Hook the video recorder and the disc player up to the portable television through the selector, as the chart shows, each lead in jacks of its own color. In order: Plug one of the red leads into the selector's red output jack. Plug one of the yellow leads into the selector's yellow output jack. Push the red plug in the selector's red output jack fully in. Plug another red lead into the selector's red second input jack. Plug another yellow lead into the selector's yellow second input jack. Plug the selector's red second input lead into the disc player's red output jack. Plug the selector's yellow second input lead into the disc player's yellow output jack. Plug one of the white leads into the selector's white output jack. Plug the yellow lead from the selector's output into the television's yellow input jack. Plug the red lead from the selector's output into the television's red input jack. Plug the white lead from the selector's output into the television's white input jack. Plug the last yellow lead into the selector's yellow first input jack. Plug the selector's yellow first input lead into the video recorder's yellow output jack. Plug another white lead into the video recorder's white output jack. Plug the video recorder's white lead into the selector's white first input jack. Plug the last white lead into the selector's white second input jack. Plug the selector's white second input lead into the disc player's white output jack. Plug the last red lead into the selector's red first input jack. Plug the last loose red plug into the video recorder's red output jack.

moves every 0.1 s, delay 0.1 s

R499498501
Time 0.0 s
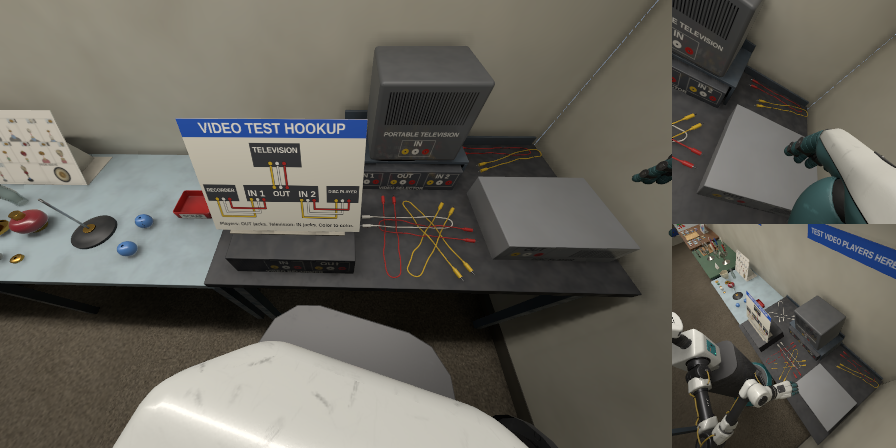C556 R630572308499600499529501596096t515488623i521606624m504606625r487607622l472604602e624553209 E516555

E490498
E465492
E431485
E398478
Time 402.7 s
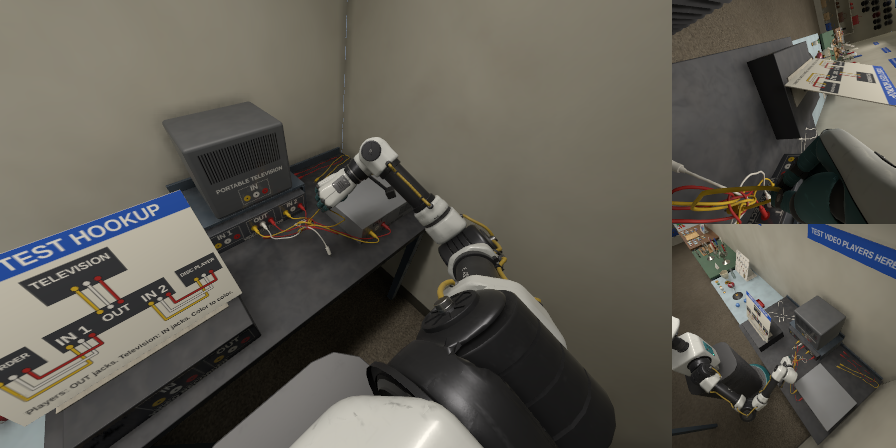C546 R492617376461585536433501425000t514544625i518549625m507545563r490543556l478542551e571596319 E462545

R504501496
R505501496500499500500
R505501496
R505501496
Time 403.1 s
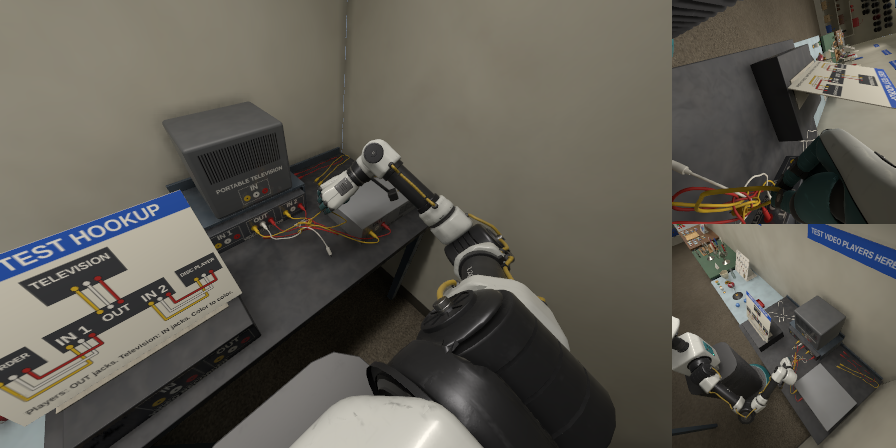C546 R494618375460585535434500425000t514544625i518550625m507545563r490543556l478542551e574594319 E462545

R504502496
R504501496500499500500
R504501496
R504502496
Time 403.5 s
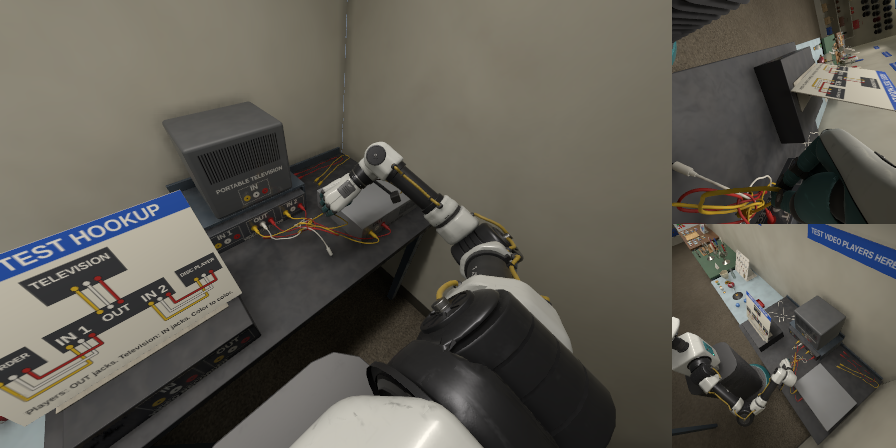C546 R495619374460585535435500424000t514544625i518550625m507545563r490543556l478542551e576592318 E462545

R504502496
R504502496500499499500
R504502496
R504502496
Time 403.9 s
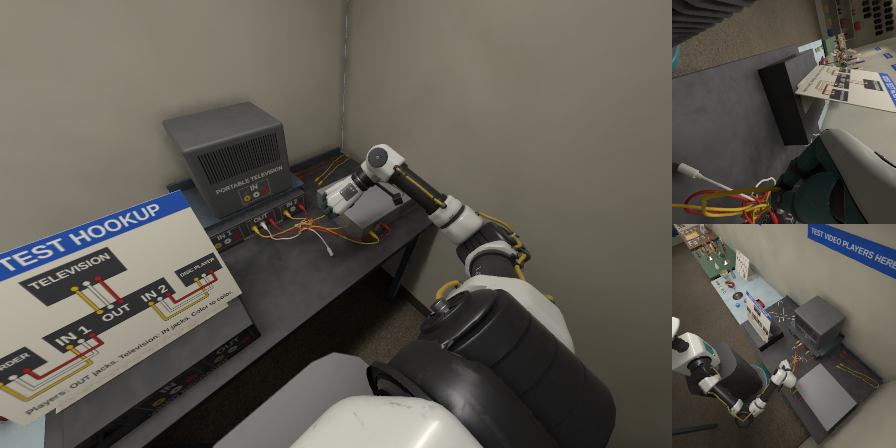C546 R497621373461585534435501424000t514544625i518550625m507545563r490543556l478542551e579591317 E462545

R504502496
R504502496
R504502496500499500500
R504502496
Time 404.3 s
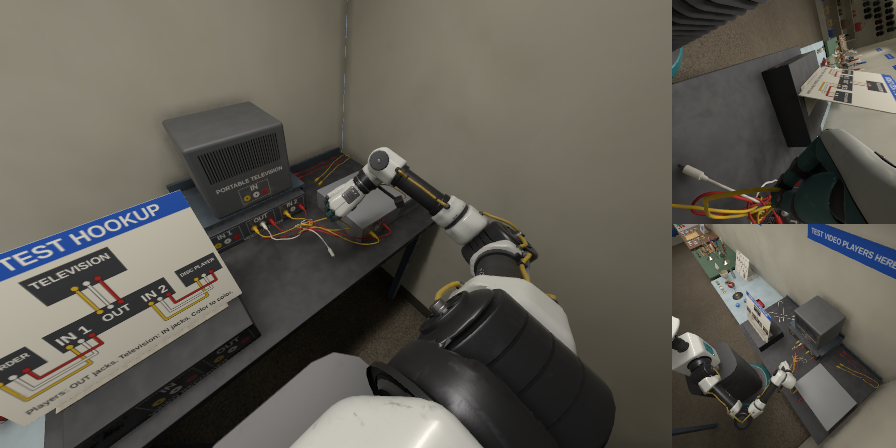C546 R499623372461585534436501424000t514544625i518550625m507545563r490543556l478542551e581590316 E462545

R504502496
R504502496
R504502497500499500500
R504502497
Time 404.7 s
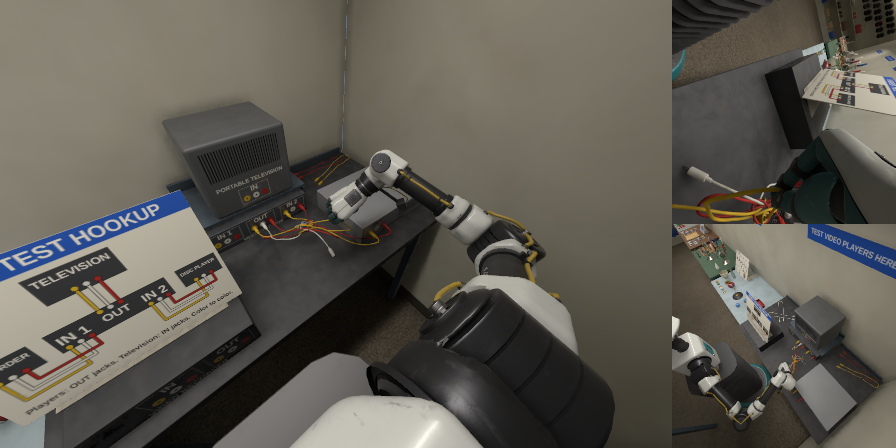C546 R500625372460585534436501423000t514544625i518550625m507545563r490543556l478542551e582588316 E462545

R504502496
R504501496
R504501496
R504502496500499500500
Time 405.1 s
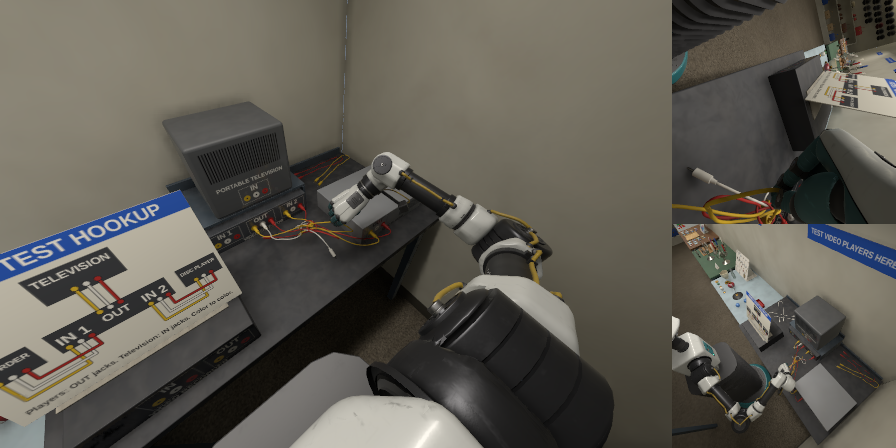C546 R502627371460586533437501422000t514544625i518549625m507545563r490543556l478542551e584587315 E462545

R505503496
R505502496
R504502496500499499500
R503502496
